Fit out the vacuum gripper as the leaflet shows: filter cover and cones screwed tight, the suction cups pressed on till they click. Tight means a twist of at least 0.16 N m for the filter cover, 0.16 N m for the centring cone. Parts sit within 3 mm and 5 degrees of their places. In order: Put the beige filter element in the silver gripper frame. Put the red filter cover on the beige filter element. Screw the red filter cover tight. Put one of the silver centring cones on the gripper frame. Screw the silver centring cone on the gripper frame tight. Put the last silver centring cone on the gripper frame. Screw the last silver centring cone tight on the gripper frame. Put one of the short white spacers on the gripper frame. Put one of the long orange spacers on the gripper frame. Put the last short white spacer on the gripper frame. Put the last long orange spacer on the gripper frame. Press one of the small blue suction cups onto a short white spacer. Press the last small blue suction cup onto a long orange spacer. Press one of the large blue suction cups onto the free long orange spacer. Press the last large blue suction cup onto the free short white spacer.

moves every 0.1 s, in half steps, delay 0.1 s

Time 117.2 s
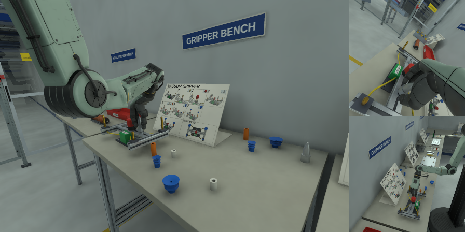C515 R455564446503600496426505567031t519531648i530581650m509581649r487548579e449508348

R500500500498434500500
R500500500498436500500
R500500500498444500500
R500500500498468500500
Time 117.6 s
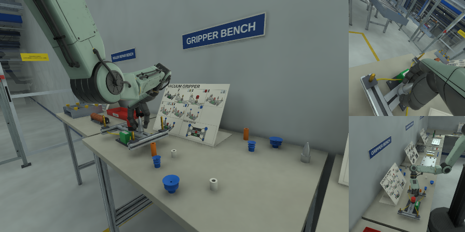C515 R454564446505600498403505524031t519531648i530581650m509581649r487548579e454503362

hold
R500498498498500500500
hold
Rt500502500i500498500m500498500
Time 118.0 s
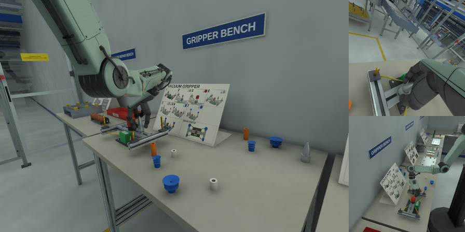C515 R454564446505600498401505515031t519531648i530581650m509581649r487548579e455502363

Rt500504500i500496500m500496500
Rt500504500i500496500
R500500500500502500500t500504500i500496500m500496500
Rt501500500i501500500m500501500
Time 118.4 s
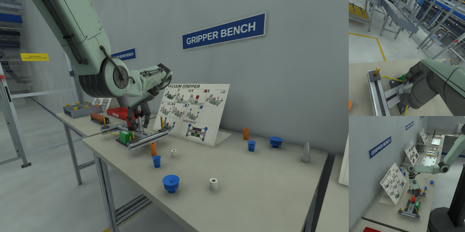C515 R454564446505600498401505516023t519535649i530577650m508577649r487548579e455502363

R500500498500502500500t501509498i500497499m499497499r500500499
R500500500500510500500t502521493i499491497m499491496r500500497
R500500500500534500500t504532488i498485495m499486494r500500496
R498500500500556500500
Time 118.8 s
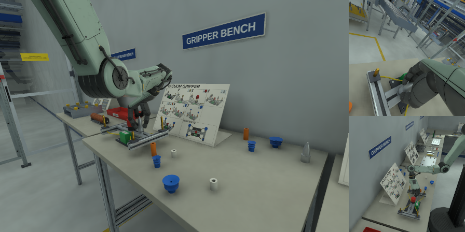C515 R454564446505600497403505523018t519538648i531575649m508575648r487548577e454504360

R498498500502564500500t504530489i497485495m500487495r500500497
R498498500502566500500r500500497
R498500502500566500500t503528489i497486495r500500497
R498500502500566500500t503526490i498487496m499489495r500501497
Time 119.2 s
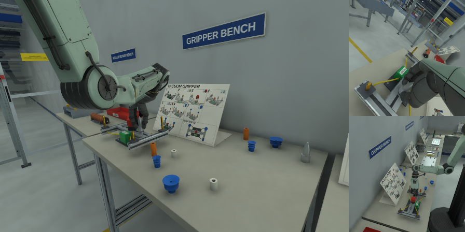C515 R456564446503600495425505566017t519538648i531574649m508574649r487548573e448509346

R498500502502566498500t503524491i498489496m499490496r500501497
R498500502502566498500t503522493i498490497m499491497r500501497
R498500502502562500500t503521493i498491497m500492497r500501497
R500500502502560500500t503520493
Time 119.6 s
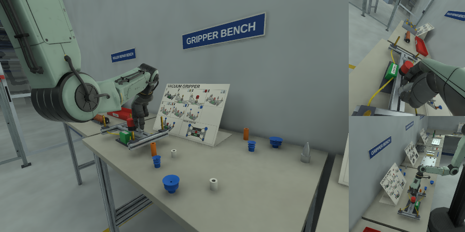C515 R457564445500600494471506595017t519538648i531574649m507574649r487550569e443511335

R500500502502558498500m500493497r500502499
R500500502502556498500t502519494
R500500502502554500500t502520494
R500500502500554500500r500500499
